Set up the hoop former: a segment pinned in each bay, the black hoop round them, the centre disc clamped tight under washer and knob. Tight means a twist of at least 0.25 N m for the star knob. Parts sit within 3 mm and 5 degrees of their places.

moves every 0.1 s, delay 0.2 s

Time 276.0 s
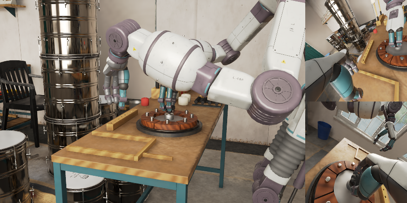C513 R520573558500600500452500412036t521531653i533588654m508588653e606522666 L470554500500600500548500412056t521481653i534404655m509403655e575537431

R501502499500520500500
R500502499500520501500
R500502499501520501500
R500502499501521500500
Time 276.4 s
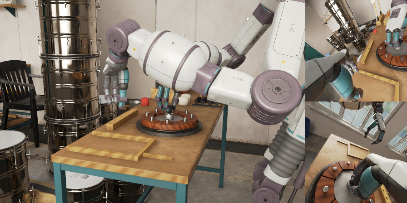C513 R520573558501600500429500430036t521531653i533588654m508588653e612528662 L470554500500600500548500412056t521481653i534404655m509403655e575537431

R500502499500521500500
R500502499500520500500
R500502499501520500500
R500502499501520500500
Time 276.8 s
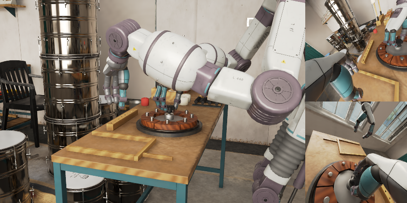C513 R520573558500600499412500453036t521531653i533587654m508588653e618536655 L470554500500600500548500412056t521481653i534404655m509403655e575537431

R500502499500521501500
R500502499500521501500
R500502499501520500500e506514475
R500502499501520500500e503513474
